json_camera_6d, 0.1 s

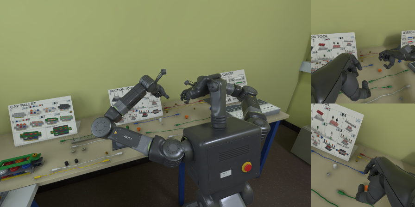R 209 -8 1152, -27 90 34, -29 -41 86, 18, tips 16 23 106, 17 70 108, 6 43 74, -10 40 66, -21 39 60. L 71 -47 961, 66 56 49, 28 43 -86, 19, tips 17 -23 106, 17 -71 107, 6 -44 74, -10 -40 66, -21 -39 60. Base. Camera 1496, -6 -89 -46
{"right": {"position": [0.209, -0.008, 1.152], "rotation": [-0.916, -0.137, -0.378, -0.293, -0.414, 0.862], "gripper": 0.018, "thumb": [0.016, 0.023, 0.106], "index": [0.017, 0.070, 0.108], "middle": [0.006, 0.043, 0.074], "ring": [-0.010, 0.040, 0.066], "little": [-0.021, 0.039, 0.060]}, "left": {"position": [0.071, -0.047, 0.961], "rotation": [0.693, -0.710, -0.125, 0.281, 0.426, -0.860], "gripper": 0.019, "thumb": [0.017, -0.023, 0.106], "index": [0.017, -0.071, 0.107], "middle": [0.006, -0.044, 0.074], "ring": [-0.010, -0.040, 0.066], "little": [-0.021, -0.039, 0.060]}, "base": [0.000, 0.000, 0.000]}

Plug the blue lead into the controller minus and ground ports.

{"right": {"position": [0.207, 0.003, 1.203], "rotation": [-0.950, 0.006, -0.313, -0.285, -0.426, 0.859], "gripper": 0.018, "thumb": [0.016, 0.023, 0.106], "index": [0.017, 0.070, 0.108], "middle": [0.006, 0.043, 0.075], "ring": [-0.010, 0.040, 0.067], "little": [-0.021, 0.039, 0.060]}, "left": {"position": [0.053, -0.035, 0.951], "rotation": [0.695, -0.709, -0.124, 0.279, 0.424, -0.861], "gripper": 0.019, "thumb": [0.017, -0.023, 0.106], "index": [0.017, -0.070, 0.107], "middle": [0.006, -0.044, 0.074], "ring": [-0.010, -0.040, 0.066], "little": [-0.021, -0.039, 0.060]}, "base": [0.000, 0.000, 0.000]}
